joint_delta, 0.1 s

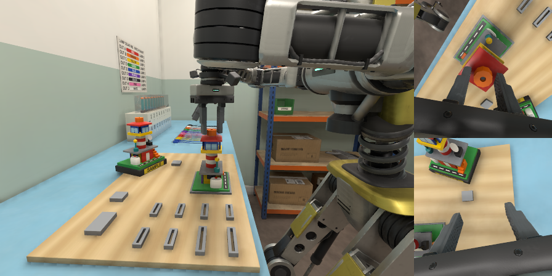R joints 92 65 -85 124 -109 76 52, 458 -230 186, 49 8 -87, 17 -99 0, 66. L joints 92 12 -83 99 -87 97 -157, 382 -17 174, 0 0 -100, 89 45 0, 37. Torso joints 379. Base. Camera 349 543 274, 8 -97 -22, -100 -8 0

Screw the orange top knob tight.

L503500497500503497705500 B500500500
